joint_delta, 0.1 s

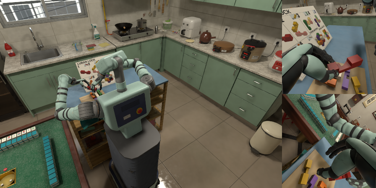R joints 96 42 -63 115 111 -67 19, 382 70 163, 6 6 -100, -4 100 6, 39, tips 13 13 105, 18 65 105, 4 65 105. L joints 55 40 -13 94 132 -109 46, 489 114 151, -50 -42 -76, -63 78 -1, 16, tips 14 -24 104, 20 -51 105, 4 -52 105. Torso joints 207. Base. Camera -668 349 927, 65 -44 -62, -57 -82 -1

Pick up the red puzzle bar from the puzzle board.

R508495459527380531688499t500500500i500500500m500500500 L500505512485477508505486t505468485i497522489m499510496 B500500500
